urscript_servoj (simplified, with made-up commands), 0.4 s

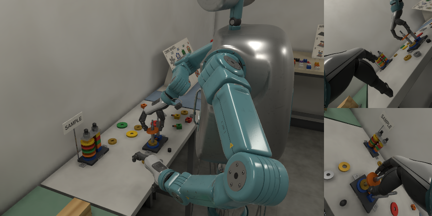R joints 61 23 -95 127 16 -94 86, 350 -20 101, 3 -2 -100, 97 25 2, 45, tips 15 16 124, 21 76 126, 4 75 126. L joints -53 60 -6 125 53 24 -22, 274 250 82, 55 -33 -77, -66 40 -64, 96, tips 15 12 123, 21 -106 124, 4 -106 125. Torso joints 353. Base. Camera -36 970 710, 30 -85 -44, -94 -33 0
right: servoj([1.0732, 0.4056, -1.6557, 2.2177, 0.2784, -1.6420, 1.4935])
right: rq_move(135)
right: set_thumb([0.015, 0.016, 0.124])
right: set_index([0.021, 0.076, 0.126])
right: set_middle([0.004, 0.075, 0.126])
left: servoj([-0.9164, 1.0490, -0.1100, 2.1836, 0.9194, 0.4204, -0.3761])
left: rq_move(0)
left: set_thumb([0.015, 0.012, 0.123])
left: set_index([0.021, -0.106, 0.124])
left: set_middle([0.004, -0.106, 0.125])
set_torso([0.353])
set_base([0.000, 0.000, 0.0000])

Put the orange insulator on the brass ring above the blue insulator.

right: servoj([1.0573, 0.4077, -1.6680, 2.1986, 0.2541, -1.6205, 1.4954])
right: rq_move(177)
right: set_thumb([0.015, 0.020, 0.124])
right: set_index([0.021, 0.075, 0.126])
right: set_middle([0.004, 0.074, 0.125])
left: servoj([-0.9153, 1.0491, -0.1103, 2.1831, 0.9197, 0.4198, -0.3756])
set_base([0.000, 0.000, 0.0001])
